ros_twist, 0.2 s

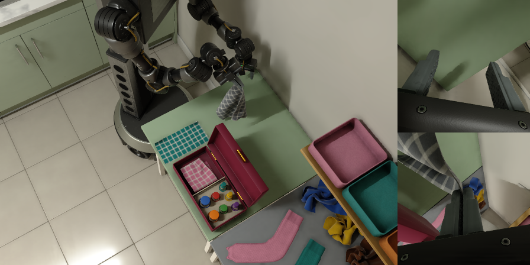R 527 -84 342, 67 9 -74, 48 70 53, 2. L 490 138 83, 17 1 -99, -98 -6 -17, 60. Base. Camera 714 -936 1753, -16 37 -91, 89 46 3

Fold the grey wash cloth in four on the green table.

right_twist: {linear: {x: 0.031, y: 0.010, z: 0.048}, angular: {x: -0.20, y: -0.14, z: 0.26}}
right_gripper: {position: 0.000}
left_twist: {linear: {x: 0.000, y: 0.000, z: 0.000}, angular: {x: 0.00, y: 0.00, z: 0.00}}
left_gripper: {position: 0.060}
cmd_vel: {linear: {x: 0.000, y: 0.000}, angular: {z: 0.00}}
